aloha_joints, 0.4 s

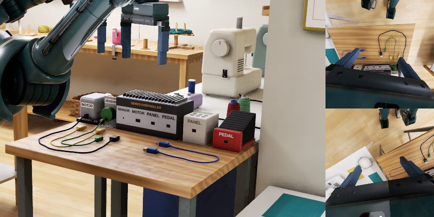R joints -7 132 38 113 -42 93 -138, 323 -262 333, 0 0 -100, 0 100 0, 110. L joints 113 23 -77 91 -68 110 -105, 411 67 314, 0 0 -100, 0 100 0, 110. Torso joints 380. Base. Camera -512 -1171 501, 69 69 -23, 71 -70 3
[1.964, 0.397, -1.346, 1.586, -1.178, 1.922, -1.839, 1.00, -0.125, 2.301, 0.655, 1.977, -0.726, 1.632, -2.409, 1.00, 0.380, 0.000, 0.000, 0.000]

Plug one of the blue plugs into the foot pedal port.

[1.964, 0.399, -1.346, 1.587, -1.179, 1.922, -1.840, 1.00, -0.126, 2.303, 0.656, 1.976, -0.725, 1.631, -2.409, 1.00, 0.380, 0.023, -0.068, -0.053]
